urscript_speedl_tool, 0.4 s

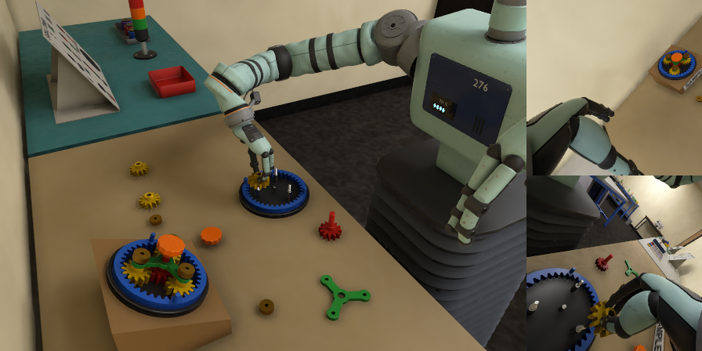R -8 530 725, -1 100 0, 62 1 -78, 10, tips 13 28 104, 17 50 105, 3 52 105. L 213 246 279, 0 100 0, 90 0 44, 81, tips 13 10 103, 18 -89 104, 3 -90 105. Base. Camera 620, 0 60 80, 100 0 0

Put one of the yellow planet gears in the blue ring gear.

speedl(in_tool([0.020, -0.035, 0.026, 0.00, 0.00, 0.00]), a=5) # right
rq_move(255) # right
set_thumb([-0.001, -0.013, 0.007]) # right
set_index([0.001, 0.008, 0.003]) # right
set_middle([0.000, 0.000, 0.000]) # right
speedl(in_tool([-0.001, -0.001, 0.000, 0.00, 0.00, 0.00]), a=5) # left
rq_move(0) # left
set_thumb([0.000, 0.000, 0.000]) # left
set_index([0.000, 0.000, 0.000]) # left
set_middle([0.000, 0.000, 0.000]) # left
set_base([0.000, 0.000, 0.000])
